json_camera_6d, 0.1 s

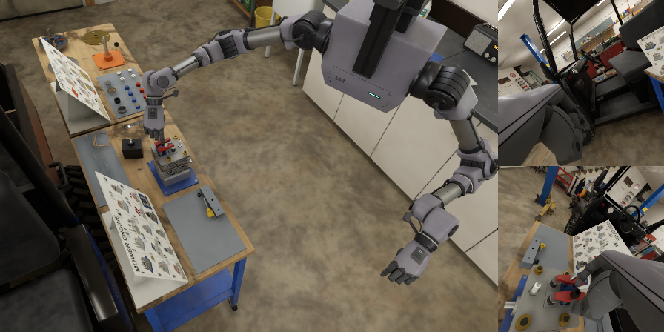R -351 -115 1369, -9 61 79, 8 79 -61, 12, tips 15 27 125, 22 66 126, 5 44 75, -11 40 66, -27 38 60. L 413 328 1036, -38 70 60, 58 -32 75, 0, tips 21 -44 80, 20 -47 125, 5 -44 74, -11 -40 66, -27 -37 60. Base. Camera 1256, 9 -61 -78
{"right": {"position": [-0.351, -0.115, 1.369], "rotation": [0.993, -0.005, 0.117, 0.076, 0.791, -0.608], "gripper": 0.012, "thumb": [0.015, 0.027, 0.125], "index": [0.022, 0.066, 0.126], "middle": [0.005, 0.044, 0.075], "ring": [-0.011, 0.040, 0.066], "little": [-0.027, 0.038, 0.060]}, "left": {"position": [0.413, 0.328, 1.036], "rotation": [-0.716, -0.637, 0.287, 0.583, -0.319, 0.747], "gripper": 0.000, "thumb": [0.021, -0.044, 0.080], "index": [0.020, -0.047, 0.125], "middle": [0.005, -0.044, 0.074], "ring": [-0.011, -0.040, 0.066], "little": [-0.027, -0.037, 0.060]}, "base": [0.000, 0.000, 0.000]}

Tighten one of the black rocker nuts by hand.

{"right": {"position": [-0.351, -0.114, 1.369], "rotation": [0.993, -0.003, 0.116, 0.073, 0.791, -0.608], "gripper": 0.012, "thumb": [0.015, 0.027, 0.125], "index": [0.022, 0.066, 0.126], "middle": [0.005, 0.044, 0.075], "ring": [-0.011, 0.040, 0.066], "little": [-0.027, 0.038, 0.059]}, "left": {"position": [0.413, 0.328, 1.036], "rotation": [-0.716, -0.637, 0.286, 0.583, -0.319, 0.747], "gripper": 0.000, "thumb": [0.021, -0.045, 0.081], "index": [0.021, -0.047, 0.125], "middle": [0.005, -0.044, 0.074], "ring": [-0.011, -0.040, 0.066], "little": [-0.027, -0.037, 0.060]}, "base": [0.000, 0.000, 0.000]}
